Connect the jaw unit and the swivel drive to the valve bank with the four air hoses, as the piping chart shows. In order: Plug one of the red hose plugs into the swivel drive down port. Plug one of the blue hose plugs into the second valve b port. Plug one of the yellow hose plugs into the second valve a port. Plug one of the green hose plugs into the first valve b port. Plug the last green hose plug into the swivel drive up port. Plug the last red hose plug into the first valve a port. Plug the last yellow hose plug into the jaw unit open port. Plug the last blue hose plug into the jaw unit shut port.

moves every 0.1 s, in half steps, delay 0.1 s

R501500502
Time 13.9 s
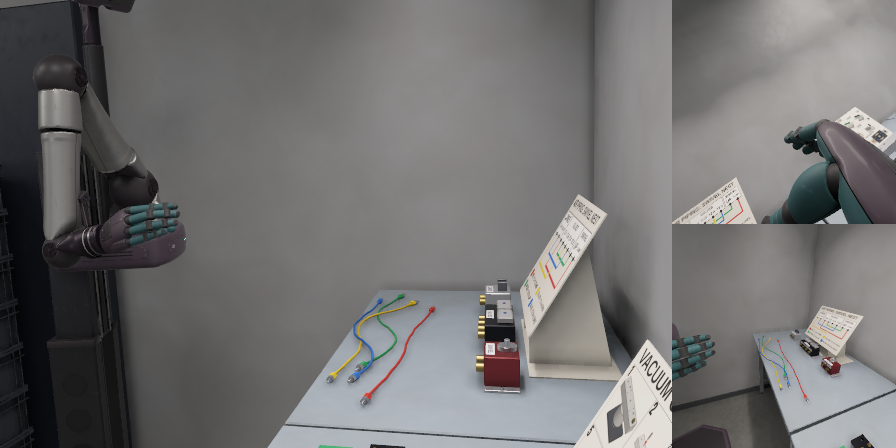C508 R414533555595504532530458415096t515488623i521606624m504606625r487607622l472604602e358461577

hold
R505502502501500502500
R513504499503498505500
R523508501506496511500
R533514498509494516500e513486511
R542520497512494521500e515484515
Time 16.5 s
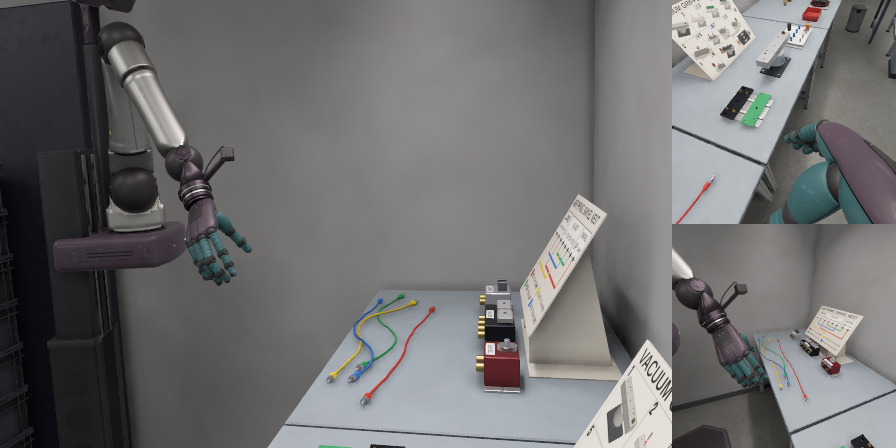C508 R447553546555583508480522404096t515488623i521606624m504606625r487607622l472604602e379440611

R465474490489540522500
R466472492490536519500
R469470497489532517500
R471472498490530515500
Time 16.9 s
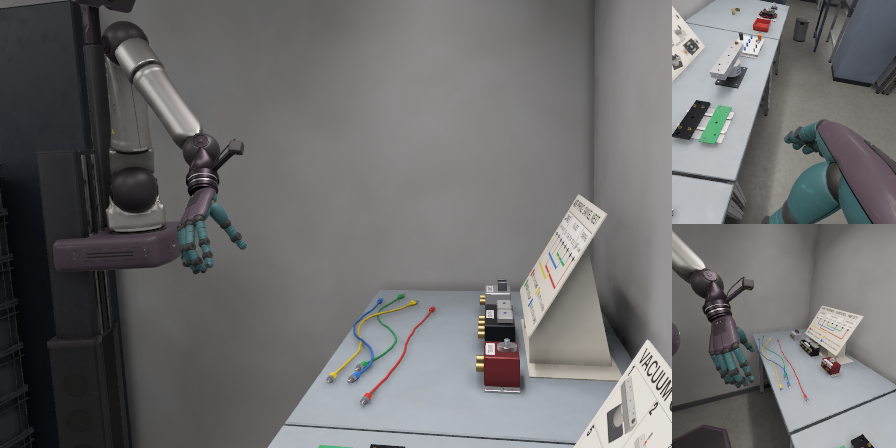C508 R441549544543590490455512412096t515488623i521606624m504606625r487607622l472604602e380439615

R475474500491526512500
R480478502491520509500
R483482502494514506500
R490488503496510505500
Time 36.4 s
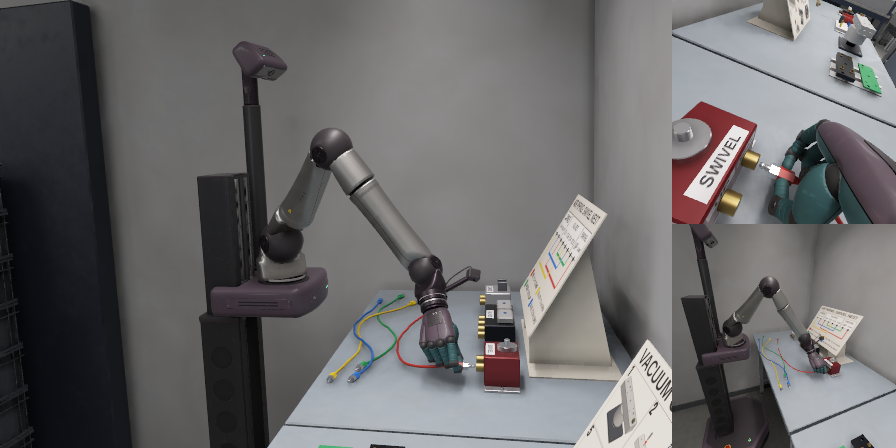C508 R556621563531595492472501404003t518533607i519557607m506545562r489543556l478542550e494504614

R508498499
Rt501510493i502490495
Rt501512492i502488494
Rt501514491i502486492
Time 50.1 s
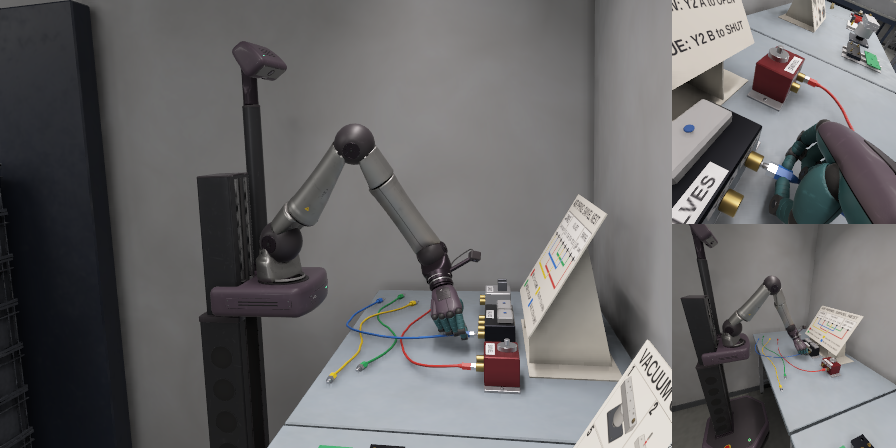C508 R570621614532595493479500402002t518534606i518557608m506545563r490543556l478542551e508501631

R520498502500510500500
R520496502500510500500
R523498500500508500500
R525498500500508500500
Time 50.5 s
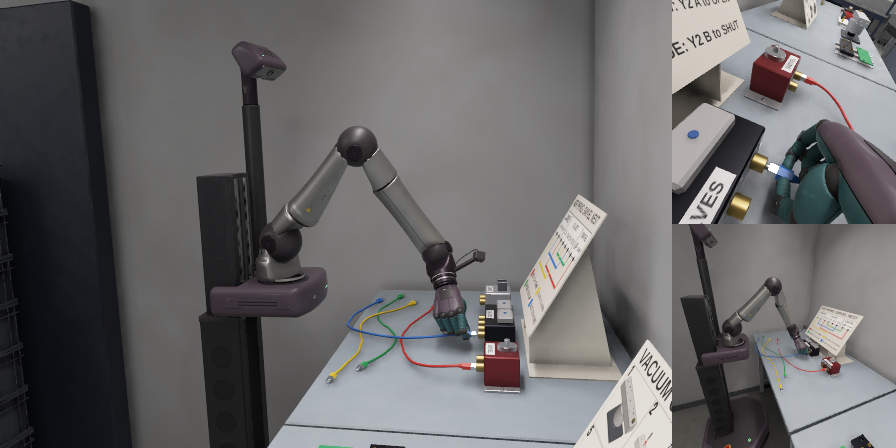C508 R571621614531595491473500404001t517535605i518557608m506545563r490543556l478542551e510503631

R527498499500506500500t503518489i505480486
R523498500500506500500
R522498503499504498500
R522498503499504498500
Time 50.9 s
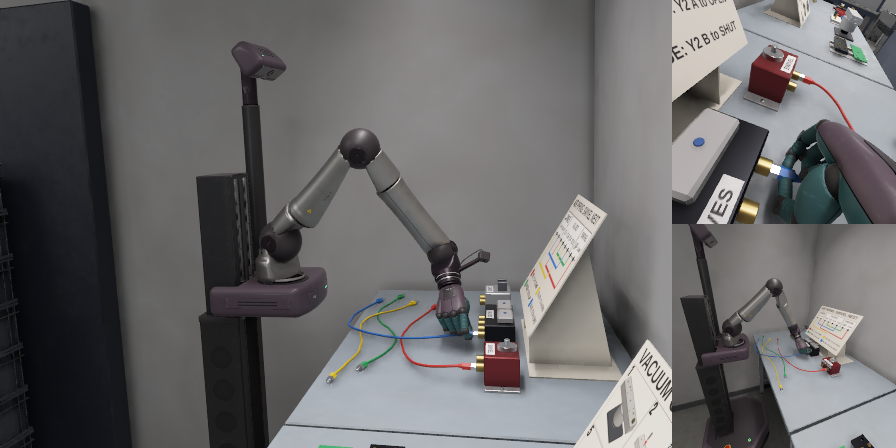C508 R573621614530595490468500405001t515536605i518558608m506545563r490543556l478542551e512504631

R525498504500504500500
R525498504500504500500
hold
R512496504500492500500
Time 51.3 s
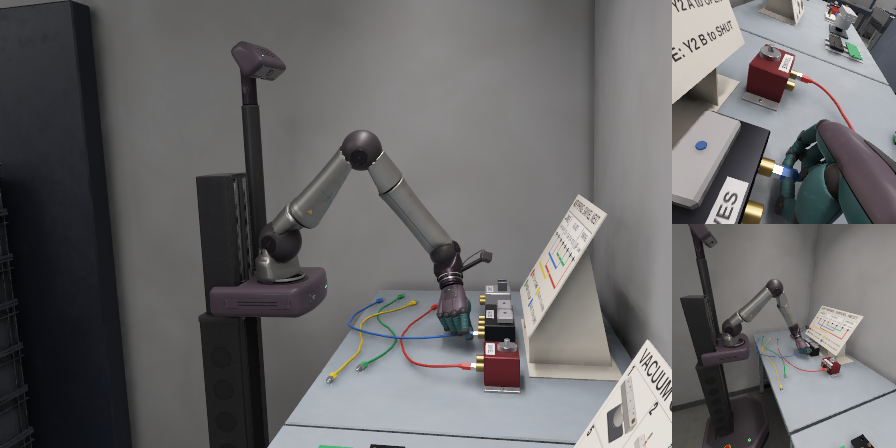C508 R573621614530595488465499406000t513537604i518558608m506545563r490543556l478542551e513505632

R501496502502484499500
R492496501500478500500
R487496500500480500500
R490496501
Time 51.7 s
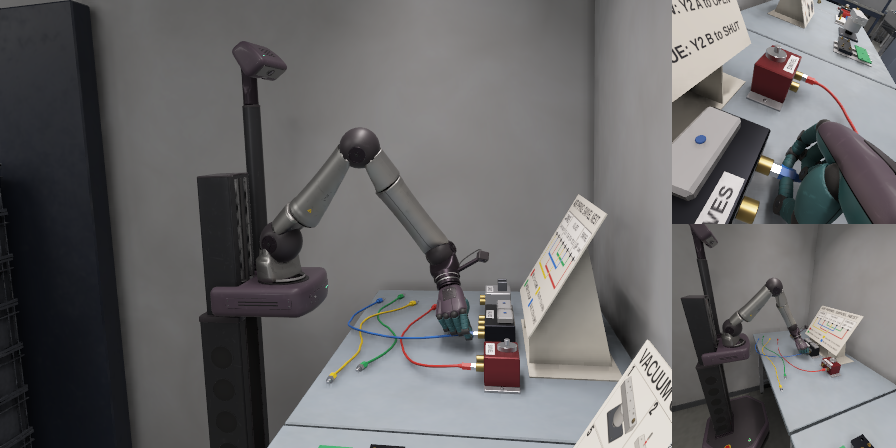C508 R573621614531595491473500404000t515536604i518558608m506545563r490543556l478542551e511504631

R492496503500494500500
hold
hold
R494494502t502513493i504483490
R494490502t500505498i501494497
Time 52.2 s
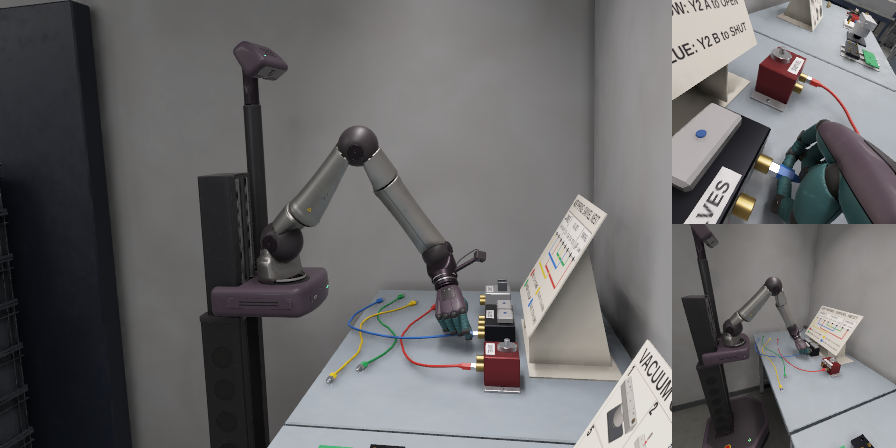C508 R572621614532595492477500403001t517536605i518558608m506545563r490543556l478542551e510502631

R494480502t500499500i500501500
R492470503t500497501i500503500
R485448505500504500500t500495501i500504499
R472434505500510500500t500491500i499509498m500499505r500498504l500498504
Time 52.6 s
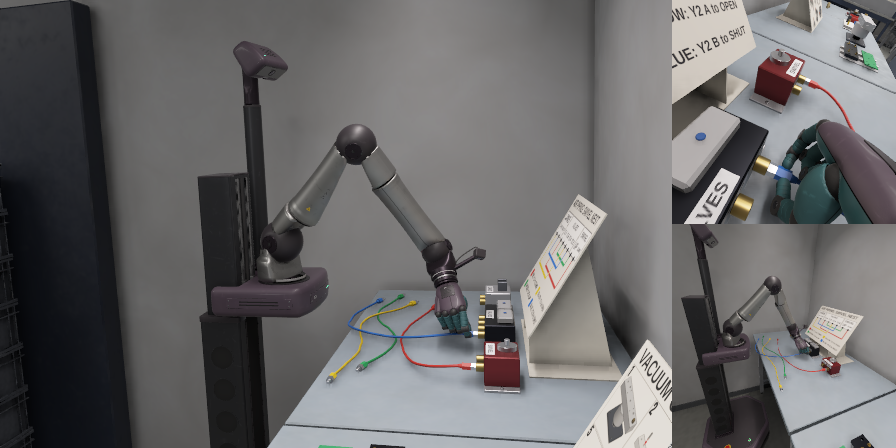C508 R572619614532595492477500403004t517534606i518560609m506545563r490543556l478542551e508501632

R439438496500528500500t500493500i499508499m500499506r500499503l500499503
R407452484500546500500i499505500m500500507r500498507l501498506
R390474471501560502500t501499500i500501500m500500506l500499503
R390490464501566502500m500500505r500500504l500500503
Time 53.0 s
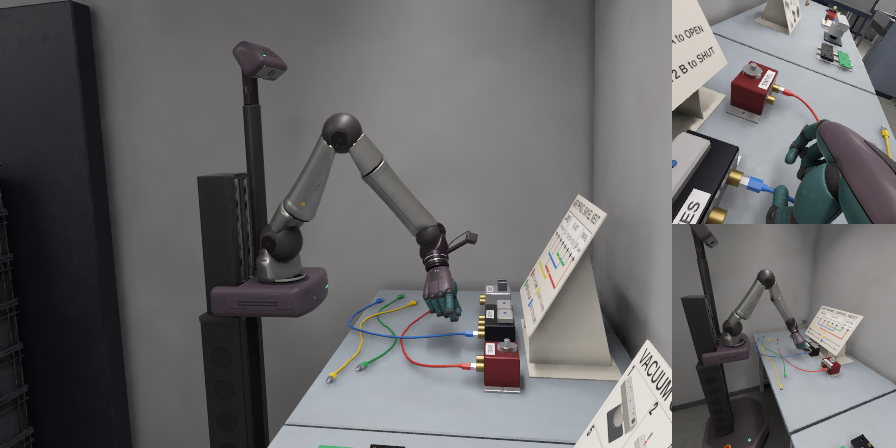C508 R563609614530595488463500407016t516526606i517568608m506544568r490541560l478540554e500493635

R396502462501566502500m500499504r500500502l500500502
R401506460501566502500r500500502
R406506463501566502500
R408506462501568502500r500500502l500500501
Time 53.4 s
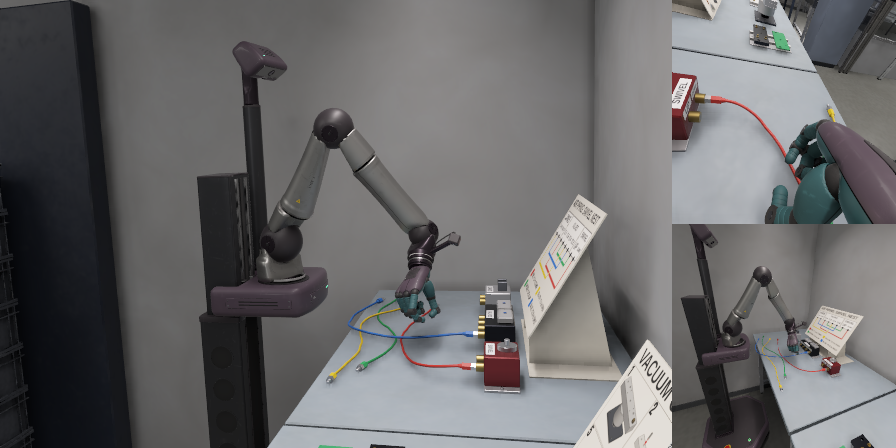C508 R544608607523595478430500428015t517526606i517568608m506543574r490541564l478540558e495491635

R411508463501566502500
R412508465501566502500
R412506465500566500500l501499501
R411506463500566500500
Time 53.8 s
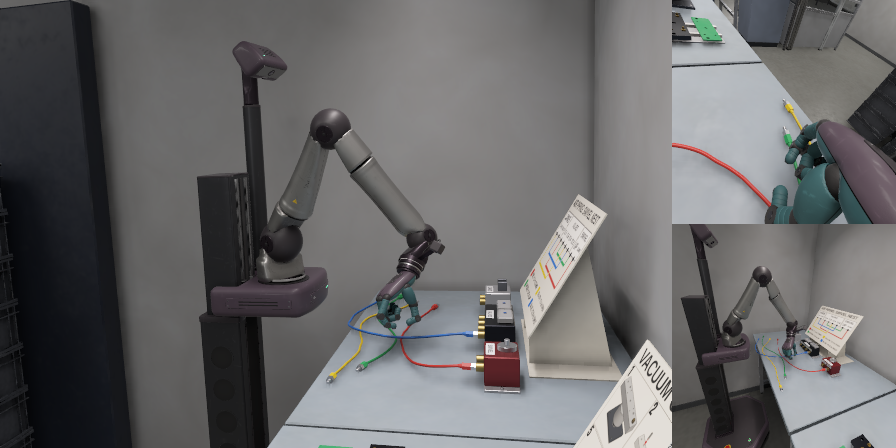C508 R528609600512595471408500462015t517526606i517568608m506543574r490541566l478540559e494492632

R406506461502566499500
R403508460503566501500
R398512457502566499500
R397518453500564500500
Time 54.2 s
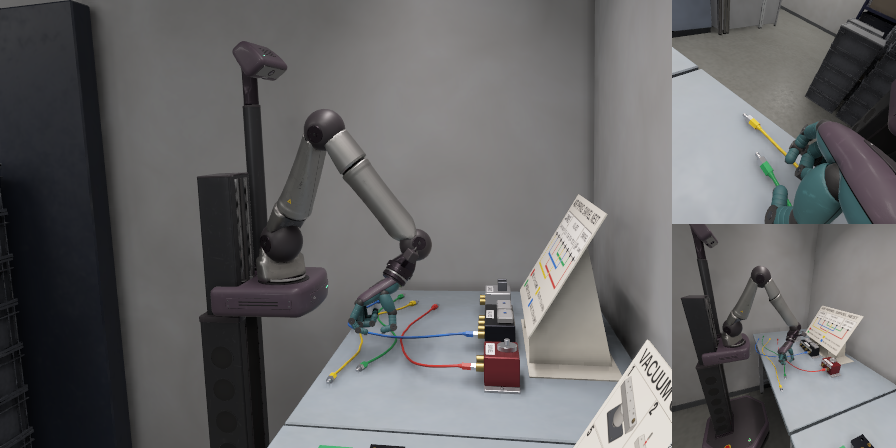C508 R512610594500595469400500502015t517526606i517568608m506543574r490541566l479539560e490492627

R408528454500556500500
R424534459500544500500
R451536468500528500500
R471532478500514500500
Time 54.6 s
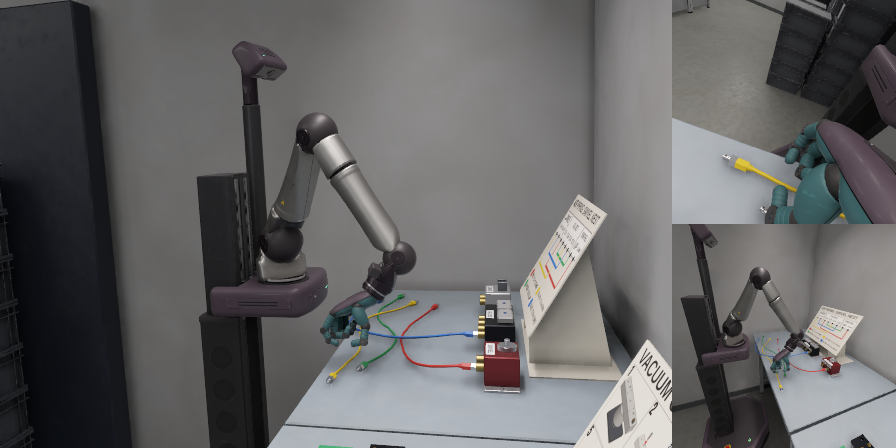C508 R495615586489595471407500536015t517526606i517568608m506543574r490541566l479539560e486495620

R488522489500506500500
R494510496
hold
hold
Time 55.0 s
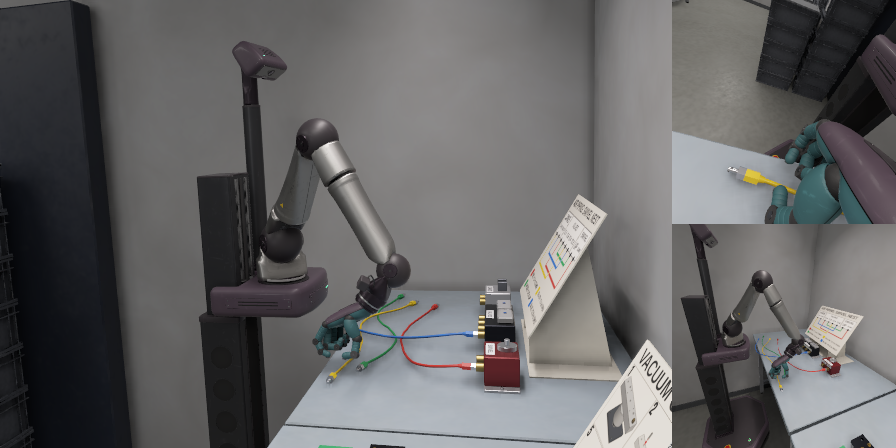C508 R491620583487595472409500542015t517526606i517568608m506543574r490541566l479539560e486498616

hold
R494508489500494500500
R490518476500488500500
R487528469500484500500
R487532469500484500500
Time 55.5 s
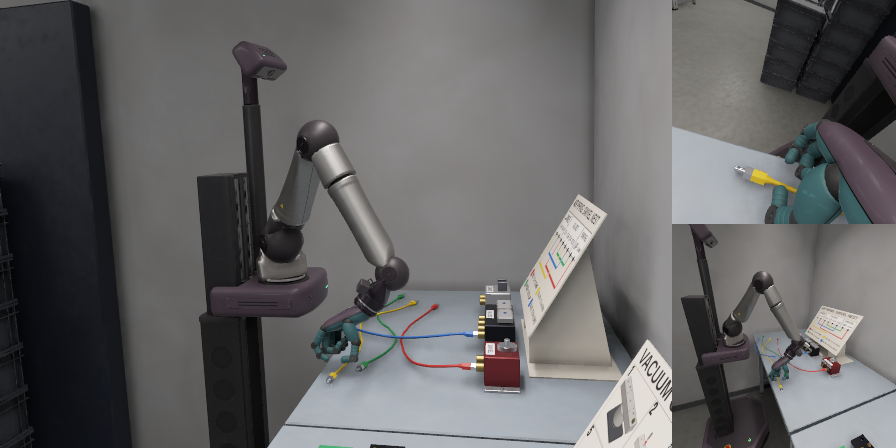C508 R490622580488595472408500539015t517526606i517568608m506543574r490541566l479539560e486499615

R490532476500486500500
R492528482
R495524491
R496516495
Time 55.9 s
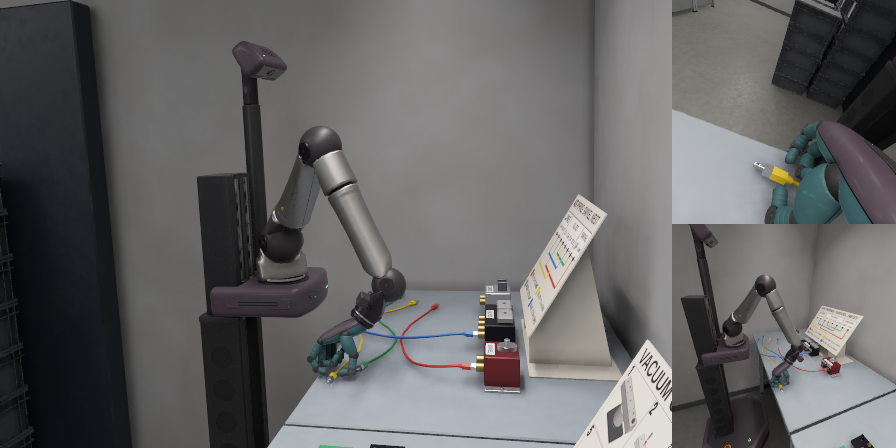C508 R489627576490595471405499532015t517526606i517568608m506543574r490541566l479539560e488502611

R497510499
hold
Rt500500501
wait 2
Rt500504501i500496501
hold
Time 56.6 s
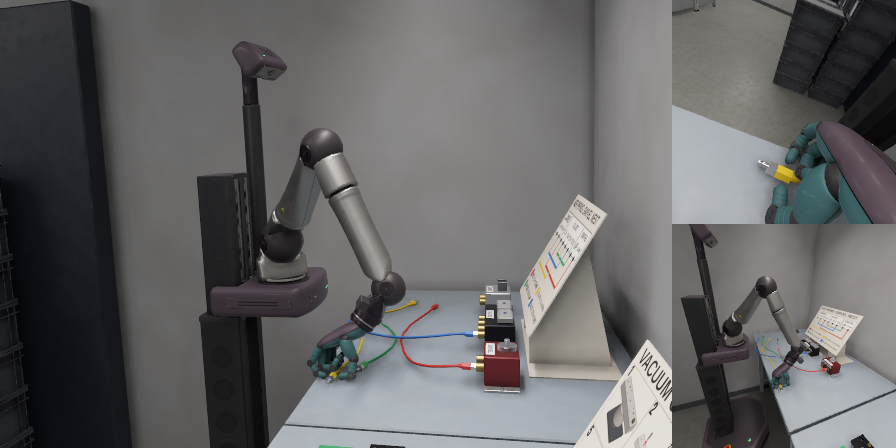C508 R489629575490595471405500532015t517526606i517568607m506543574r490541566l479539560e488504610

Ri500495501
Rt500503500i501495500
Ri501495500
Rt500498500i501495500
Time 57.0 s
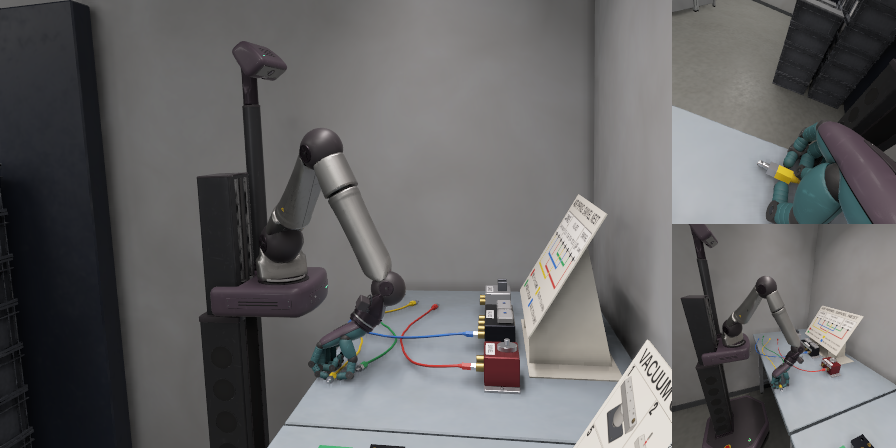C508 R489628575490595471405500532008t518530606i518562608m507543574r490541566l479539560e488503610

Ri500495500
Rt499496501
Rt500499501i499500500
Rt500508498i501494497m500500499r500500498l500500499
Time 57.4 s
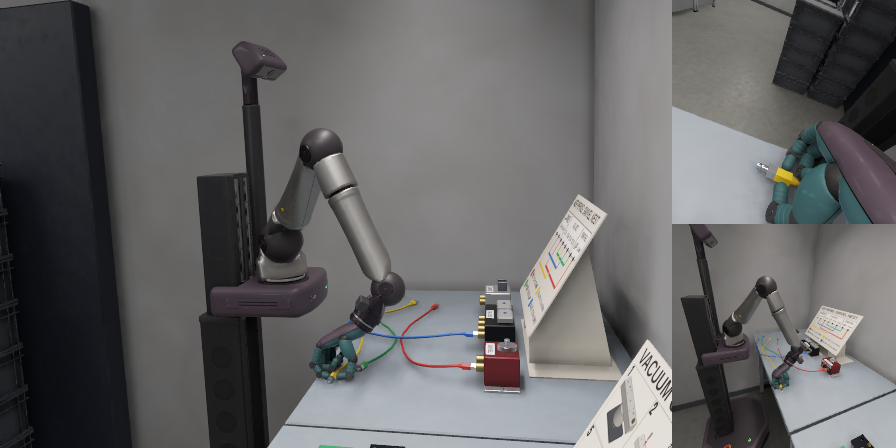C508 R488629575490595471405500532007t518528606i518557607m507543574r490541566l479539560e488504610

Rt501516494i503487492m500500497r500500497l500500497
Rt502521490i504482488l501500497
R499494503m500500497r500500497
R497482503t502520489i504481488m500500497r500500497l501501497
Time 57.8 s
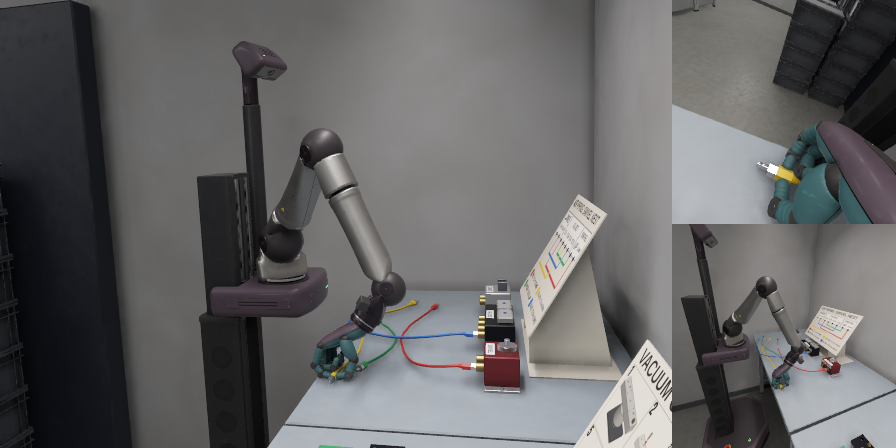C508 R489629575490595471405500532002t518533605i519556606m507543571r490541564l479539557e488504610

R505460507500494500500t502518491i504482490m500500497
R513440514500486500500t501514493i503485492m500500497r500500497
R540432535500472500500t501509495i502489494m500500497r500500497l500500498
R572440560501456502500t501508495i502490495m500500497l500500498
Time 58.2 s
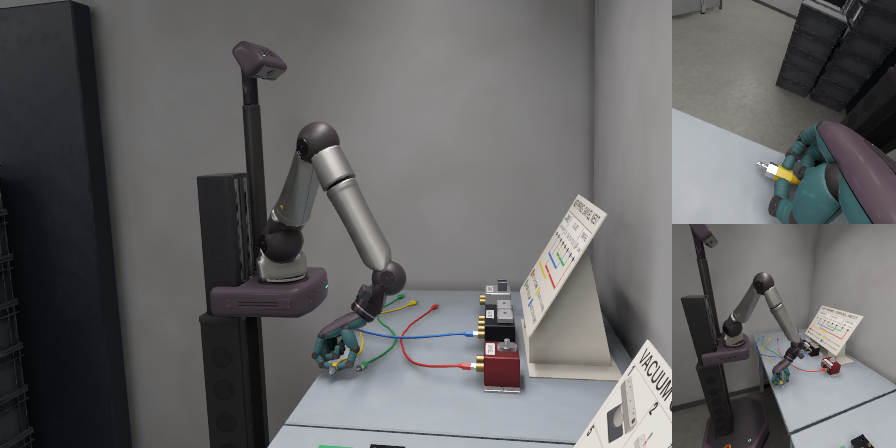C508 R491622576492595471404500527002t518533607i519556608m507543568r491541560l479540554e487500613

R597458578501442502500m500500497r499501497l500500498
R606476584499436503500m500500497l500501498
R603488583499434503500
R599494578499432503500
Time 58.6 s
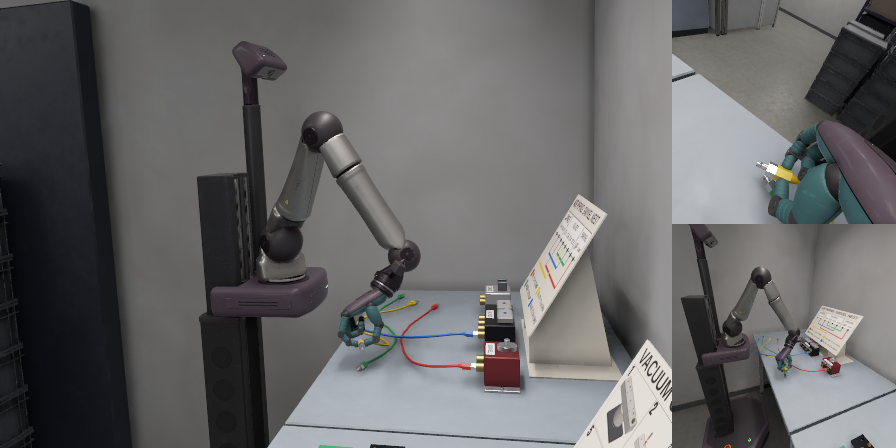C508 R508615589501595469400499493002t518533607i519557608m507543564r490541557l479540552e489493624

R596494574501432502500m500502499r500501499l500501499
R593494573501432502500
R593494573500432500500e523500528
R593496573498430501500
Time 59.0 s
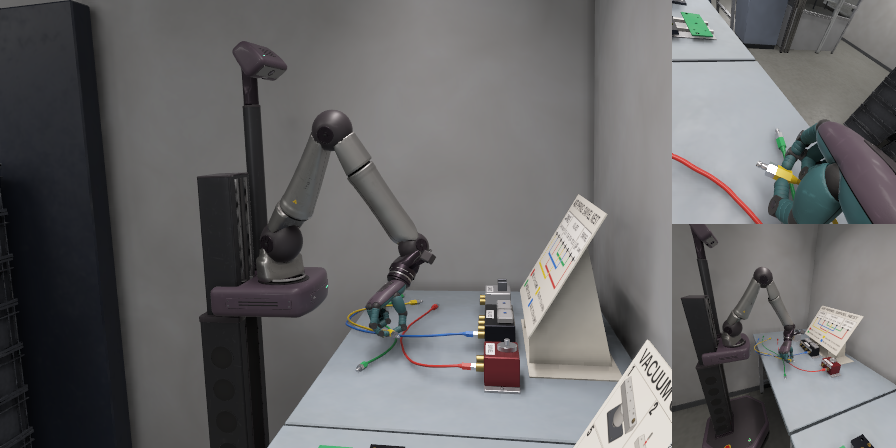C508 R525614603512595472412497453003t518533607i519557608m507545563r490542556l478541551e495492631

R596496574498432501500
R599496576498432501500r500501499
R607500577500432500500
R616506576500434500500
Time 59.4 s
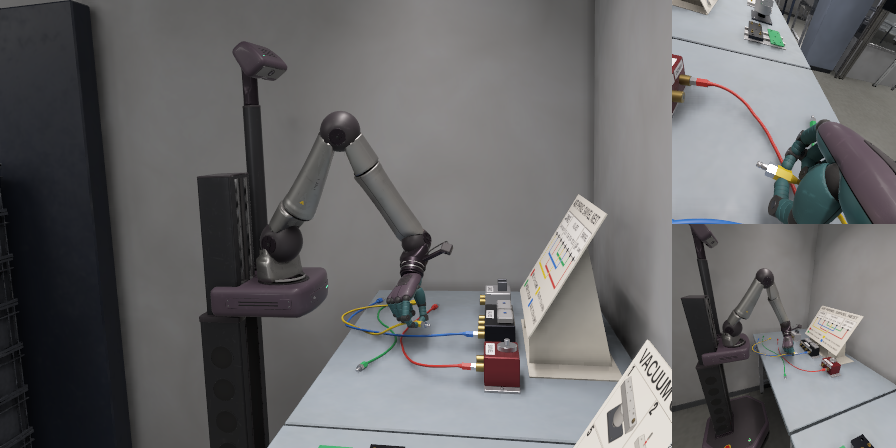C508 R543613616521595478439495421003t518533607i519557608m507545563r490542556l478542551e500493636

R614518566497442499500
R600530543497456499500t500511493i502488494
R577536520499472498500t501513492i503486492
R552534503500486500500t501515490i503484490
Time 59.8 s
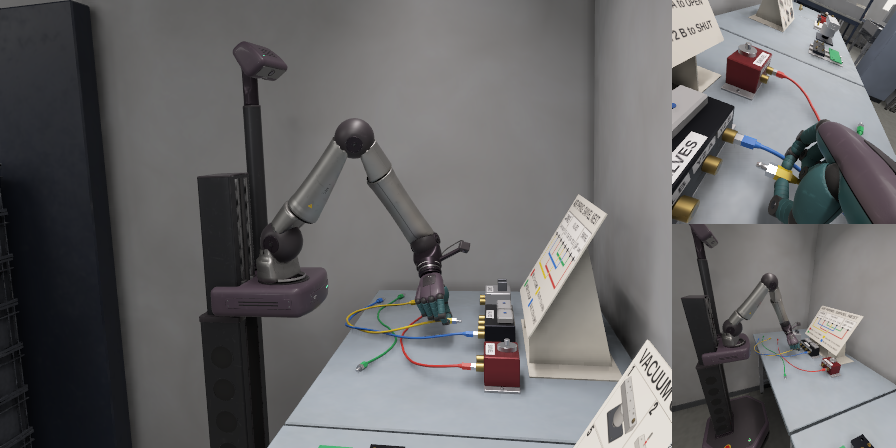C508 R563617627527595485468494405003t518533607i519557608m507545563r490543556l478542551e508498639

R528526496t502517489i503483489
hold
Rt501512493i502487493m500500499r500501499l500501500
R499500498501500497500t501508495i501490495
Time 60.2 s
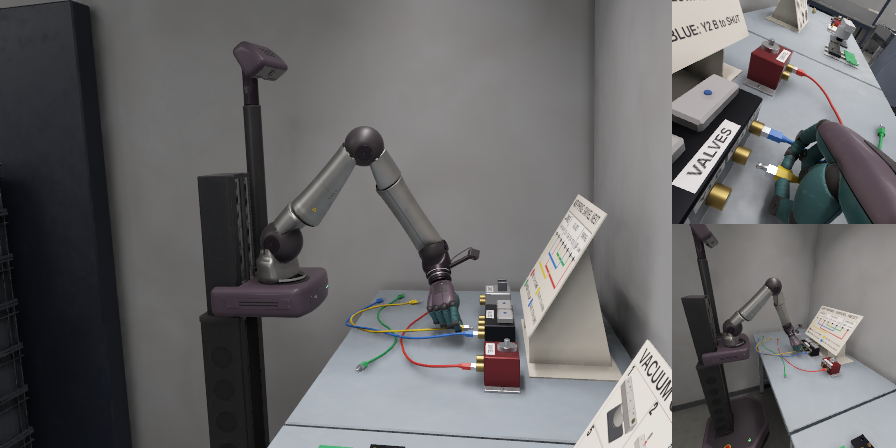C508 R569621627527595486472494404002t518534606i519557608m507545563r490543556l478542550e514503638

hold
hold
R497498499
hold
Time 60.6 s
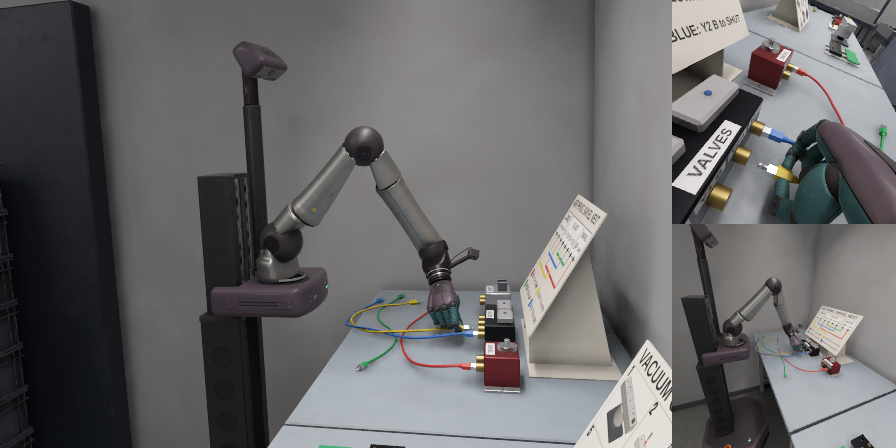C508 R569621627528595487472495404003t518534607i518557608m507545562r490544555l478542550e514503638

hold
R497498499
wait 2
R504500494
R510500492
R516500490497500499500
R514500493
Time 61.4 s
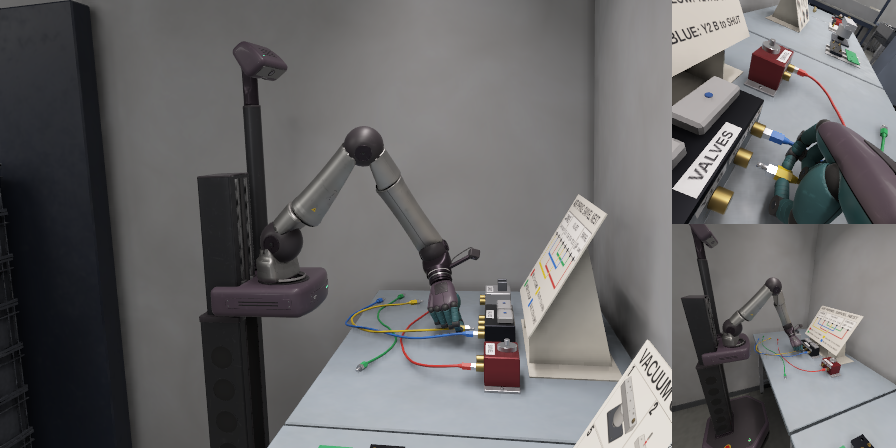C508 R570621626528595487472495404003t518533607i518557608m507545562r490544555l478542550e514503638

R513498495
R511498496
hold
Rt502511493i502488494m500500501r500500501l500499501
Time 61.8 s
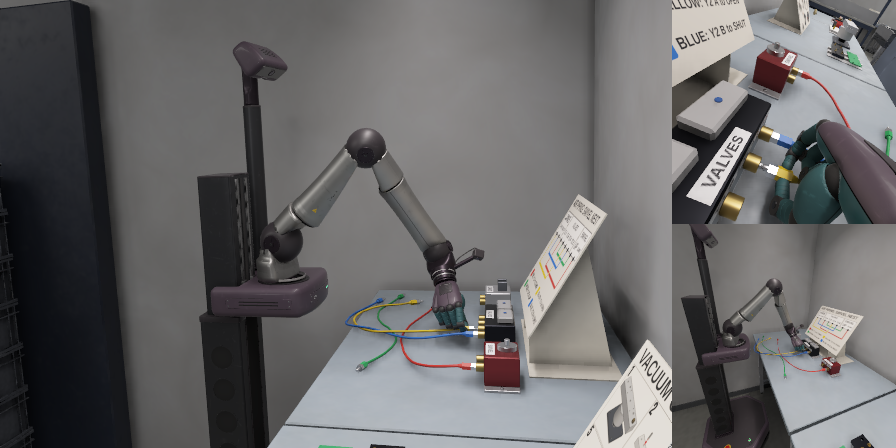C508 R572621625528595486472494404003t517534606i518557608m507545562r490544555l478542550e515504638

R504498499t503513492i503486493
Rt503515490i503484491
Rt503517489i504483489
Rt503520487i504480487
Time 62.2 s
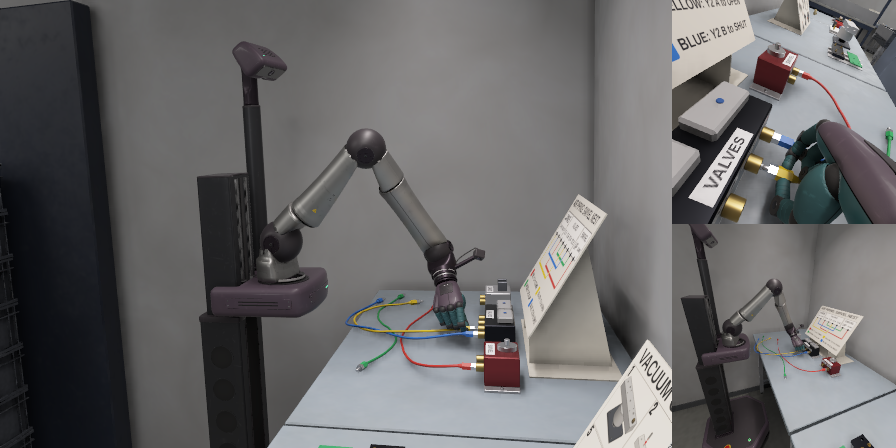C508 R572621625528595486472494404002t517534606i519557608m507545563r490544556l478542551e515504638

R508498499502502499500i504480487
R511498500502506499500t504519487
R515498499500508500500
R517500500500510500500
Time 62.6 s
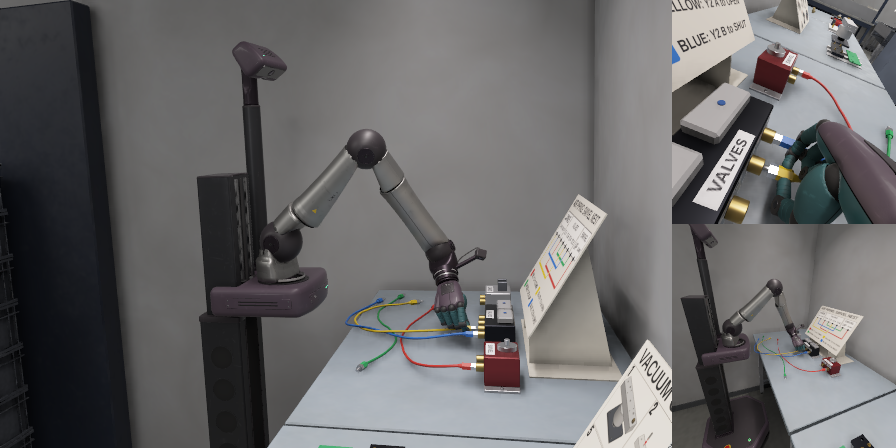C508 R573621625528595486470495405001t516535606i519557608m507545563r490544556l478542551e515505638

R519498500499510498500
R521498499499510498500
R523498498499508498500
R525498498500506500500t505518489i505479486
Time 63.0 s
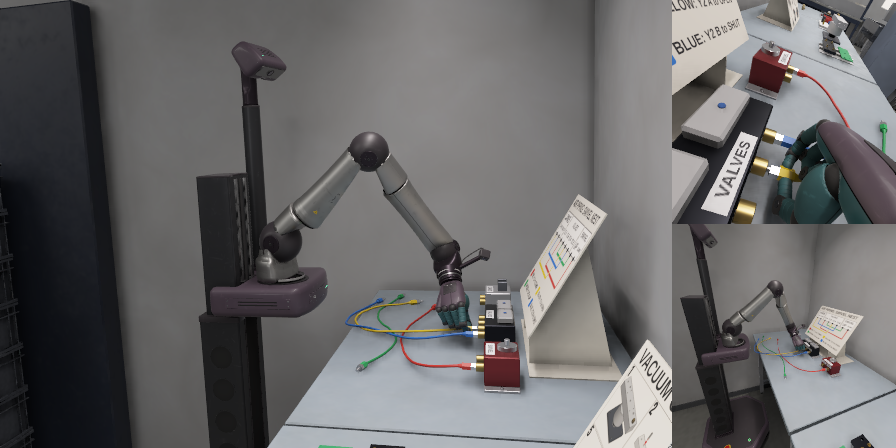C508 R574621625527595483464494407001t515536605i519557608m507545563r490544556l478542551e517507638

R525498498500506500500
R521498499502506499500
R522498501501506497500
R523498500
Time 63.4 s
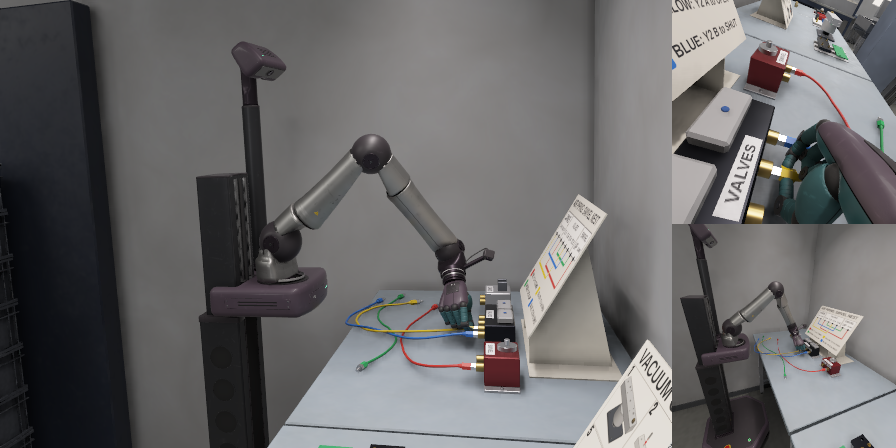C508 R576621625527595482460494409000t514536605i518557608m507545563r490544556l478542551e519508638

R524498502499504498500
hold
R513498500500494500500
R500496500501484502500
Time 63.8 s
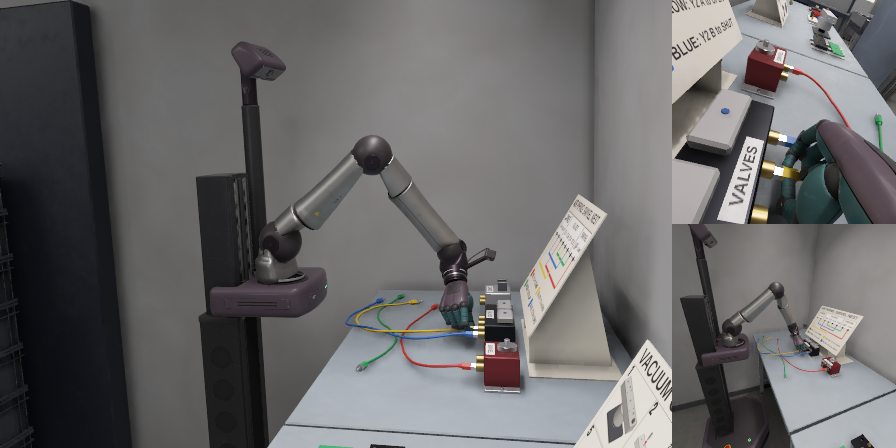C508 R576621625527595481457494410000t512537604i518558608m507545563r490544556l478542551e519509638

R491496499501480502500
R487496500501480502500
R489496500
hold
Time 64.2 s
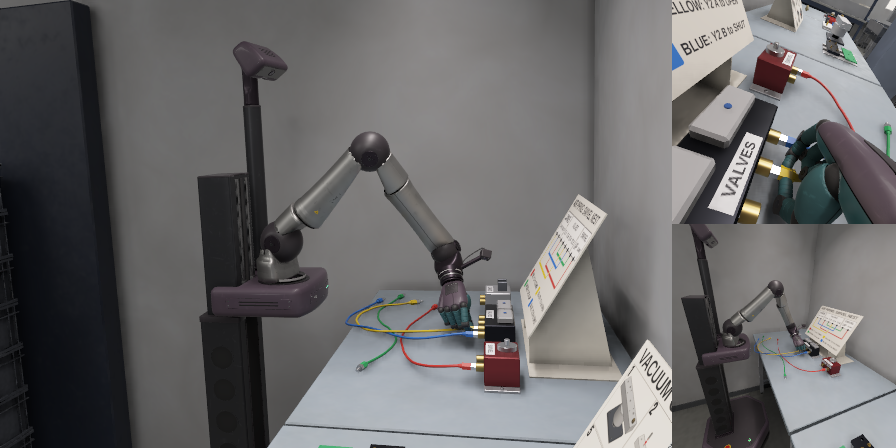C508 R575621625528595485467495406001t515536605i518557608m507545563r490544556l478542551e517506638

R494498500500498500500
R494498500
hold
Rt502514492i503484490
R494494500t500505497i501494497
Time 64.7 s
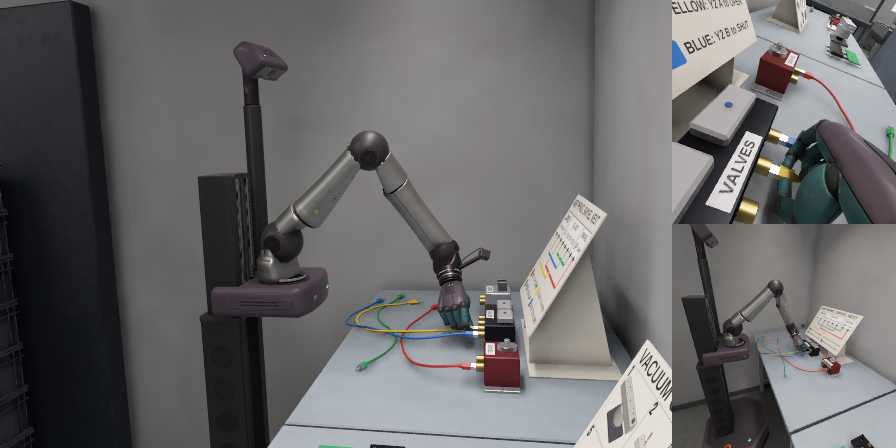C508 R575621625528595485469495405001t516535605i518557608m507545563r490544556l478542551e516506638

R494490500t500499500i500501500
R494482502t500497500i499503500
R492470503t500495499i499504499
R486450507500498500500t501494501i499506498m500499505r500498503l501498502
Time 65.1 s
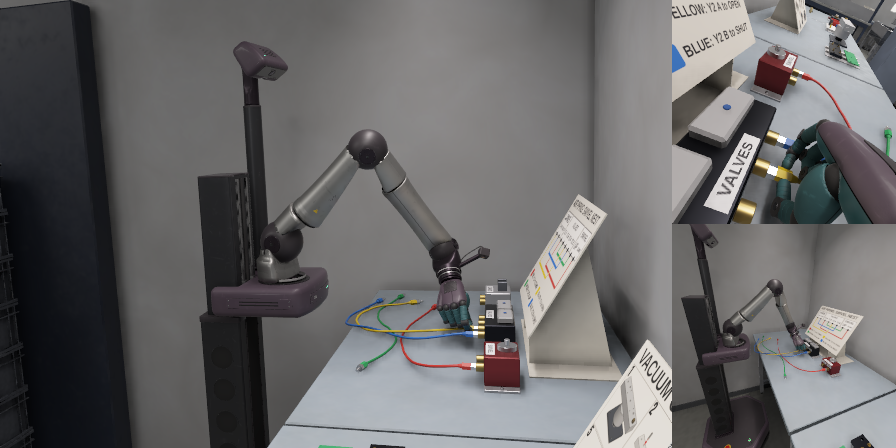C508 R574620625528595485469494405005t516533606i518560609m507545563r490544556l478542551e516505638

R477436514500494500500t501497501i499505499m500498507r500499503l500499503
R459438546502482499500i500502500m500499508r500499505l501498506
R446450582502470499500t501501500m500500506r500499503
R443472615502458499500i500499500m499500505r500497504l501500502
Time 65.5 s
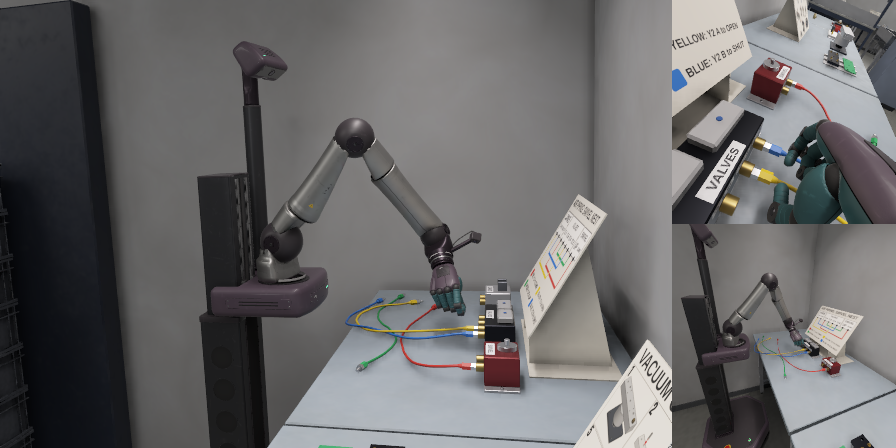C508 R570610630529595488475495403010t517529607i518565608m507543570r490542560l478540556e508497640

R448490630502452499500r500499504l500500502
R452502635502446499500r500499504
R455508639503442501500r500500502e490486533
R455508639503440501500r500500502l501500501e496492531
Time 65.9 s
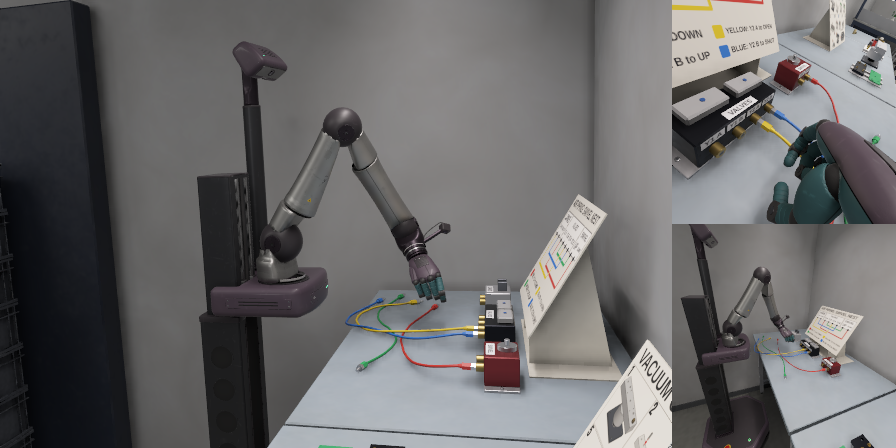C508 R561608653532595497505496400009t517529606i518564608m506543574r490540565l478539558e501490648

R457508638503438501500l501500501
R457508638503438501500
R458508640503436501500
R458508640504436501500
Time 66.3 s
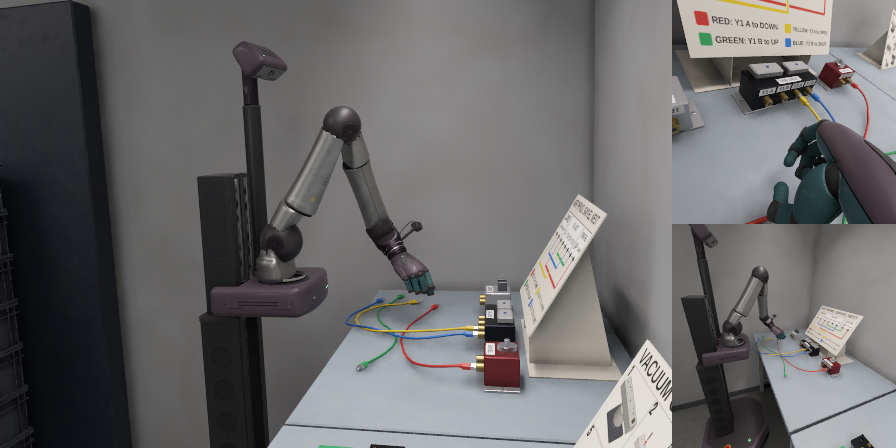C508 R554609678530595510541497409009t517530606i518564608m506543574r490540566l479539559e501489654

R457508638504438501500
R457506638503440501500
R457508638503442501500
R460512639503446501500e541526543
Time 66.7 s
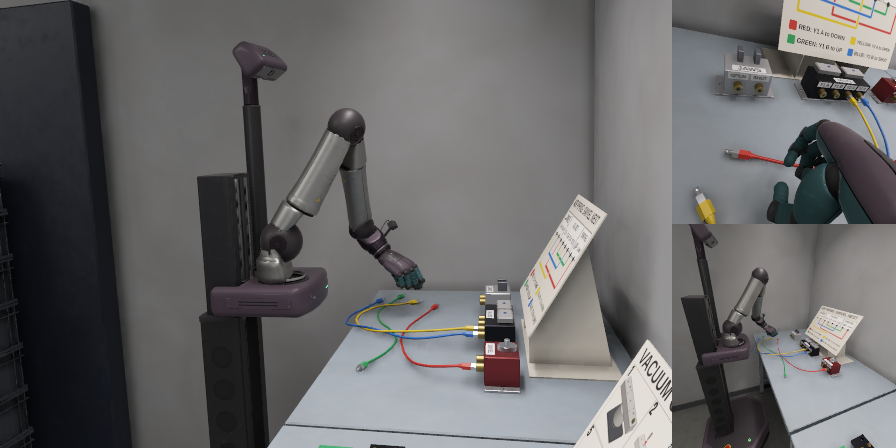C508 R547611704523595521572498431009t517530606i518564608m506543574r490540566l479539559e504490661

R463518636503452503500e548536547
R471526616503460501500e553542549
R481532591503470501500
R493534558502482499500
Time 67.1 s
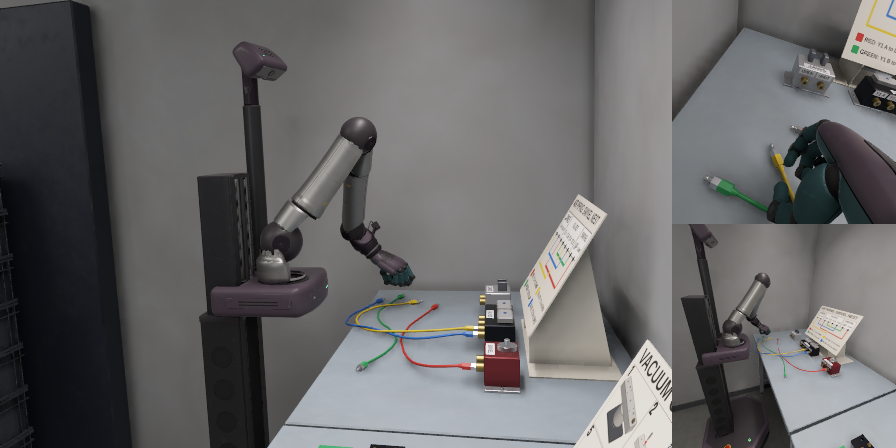C508 R541615727515595528589500453009t517530606i518564608m506543574r490540566l479539559e512496669

R499532532
R500520513500498500500
R499510504
hold
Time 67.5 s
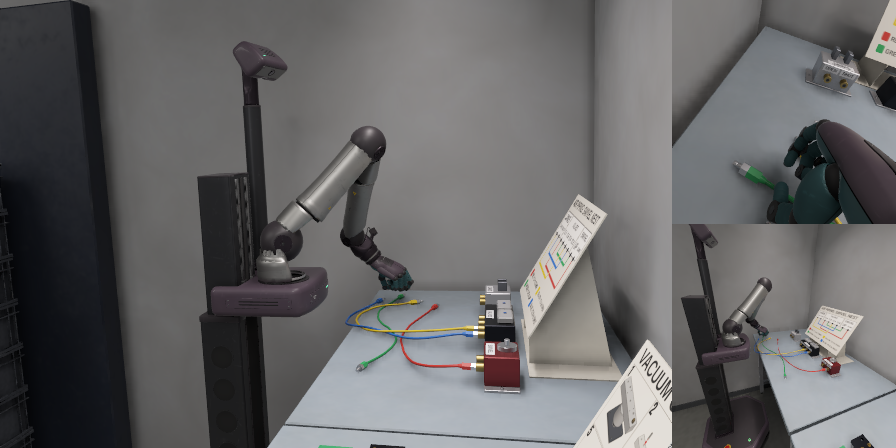C508 R541620733513595529591500459009t517530606i518564608m506543574r490540566l479539559e518502675

hold
hold
R504508511500504500500t500496500i500504500
R508516523502510499500
R511526530502516499500
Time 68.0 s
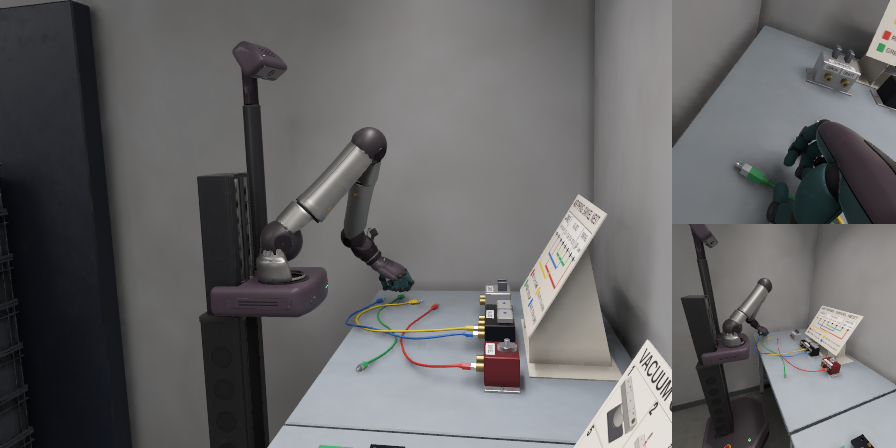C508 R541621734513595528590500457012t517528606i518566608m506543574r490540566l479539559e519503676

R510528528502516499500
R506530523500512500500
R503528516
R502522506
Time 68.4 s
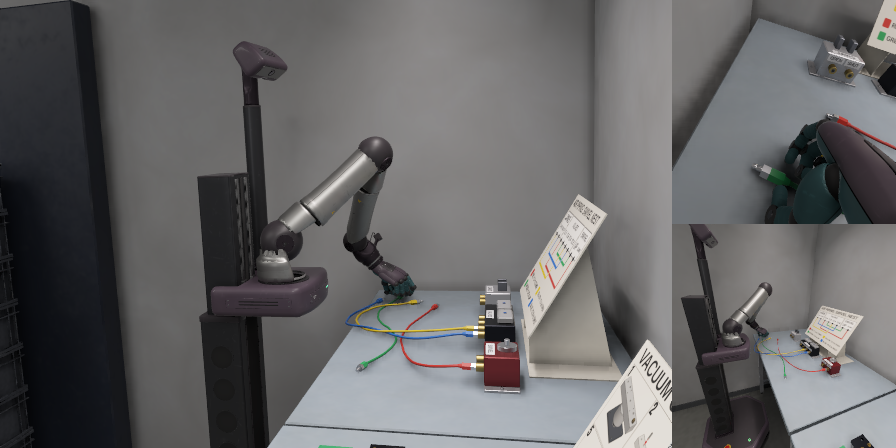C508 R543626739516595528586501450015t517526606i518568608m506543574r490540566l479539559e523509682

R501514502
R500508500
hold
Ri499500500
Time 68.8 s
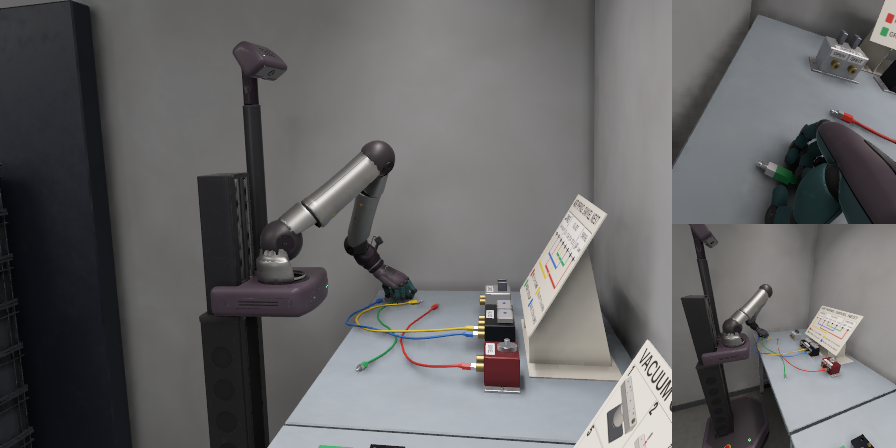C508 R544628740516595528586500449015t517526606i518568608m506543574r490540566l479539559e525512684

hold
hold
R497502499t500505501i500495501
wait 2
Ri501495500
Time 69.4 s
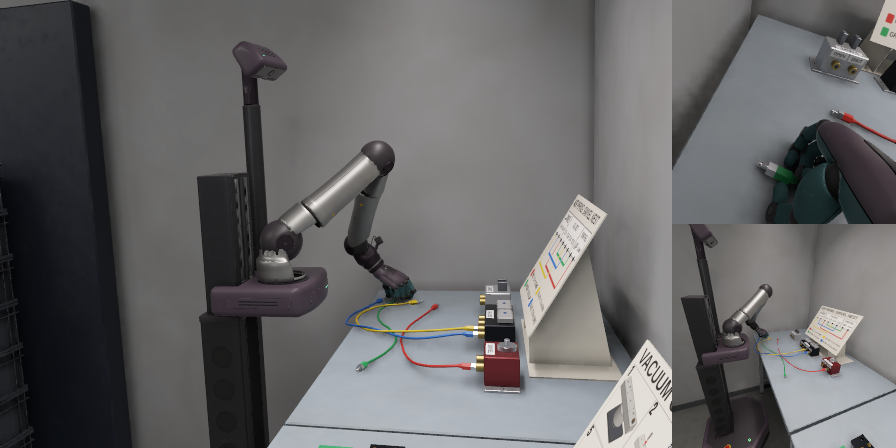C508 R544628740516595528586500449010t518529606i517565608m506543574r490540566l479539559e525512684

Ri501495500
Rt500497500i501495500
Rt499496500i500495500
Ri500495500
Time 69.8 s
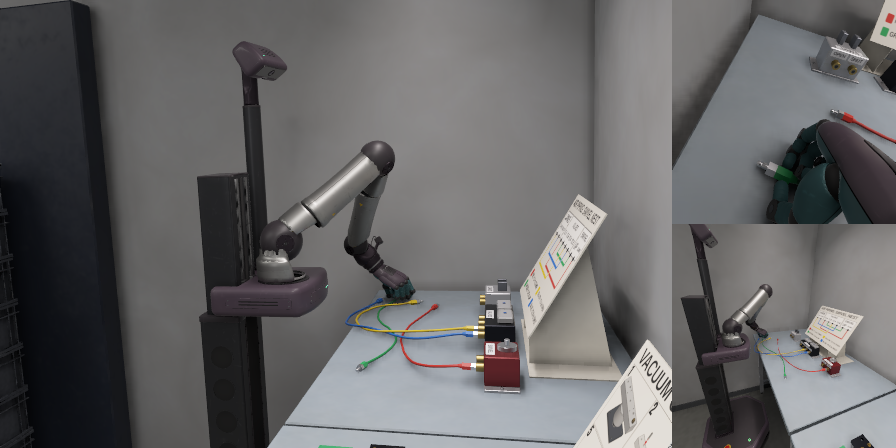C508 R544628740516595528586500449007t518530606i519560608m506543574r490540566l479539559e525512684

Ri500495500
Ri501495500
Rt500507498i501494497m500500499r500500499l500500499
Rt501516494i502488492m500500497r500500497l500500497
